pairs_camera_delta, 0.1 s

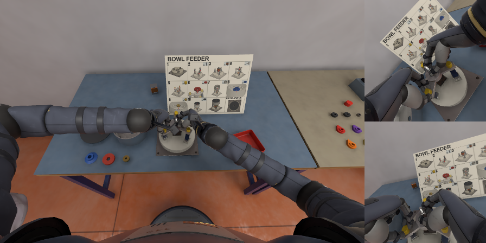R -22 0 667, -75 20 63, 23 -81 54, 9, tips 16 33 124, 24 56 126, 6 57 124, -10 43 56, -22 41 51. L -78 32 656, 0 57 82, -32 78 -55, 9, tips 15 -34 124, 24 -58 126, 6 -58 125, -10 -40 61, -21 -40 55. Base. Head 0 55. Camera 680, 0 -58 -82

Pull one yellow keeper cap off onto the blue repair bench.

R: position x=+0 y=+9 z=+13 rotation rx=-1.4 ry=+0.8 rz=-0.3 grip=-9 thumb thumb_x=+1 thumb_y=+16 thumb_z=-5 index index_x=-2 index_y=-8 index_z=-3 middle middle_x=-1 middle_y=-6 middle_z=-1 ring ring_x=+0 ring_y=+0 ring_z=+0 little little_x=+1 little_y=+0 little_z=+0 | L: position x=+0 y=-2 z=+1 rotation rx=-0.1 ry=+0.0 rz=+0.0 grip=-9 thumb thumb_x=+2 thumb_y=-19 thumb_z=-7 index index_x=-3 index_y=+12 index_z=-4 middle middle_x=+0 middle_y=+8 middle_z=-4 ring ring_x=+0 ring_y=+0 ring_z=-2 little little_x=+0 little_y=+0 little_z=-2 | base forward=+0 left=+0 turn_left=+0.0
